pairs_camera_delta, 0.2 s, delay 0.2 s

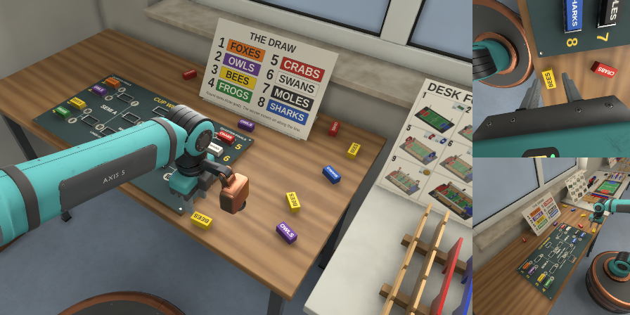R -97 104 861, -1 70 71, 51 -61 61, 42. Camera 1556, 0 -70 -71

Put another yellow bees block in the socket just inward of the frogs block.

position x=+11 y=+24 z=+0 rotation rx=-0.5 ry=+0.2 rz=-0.4
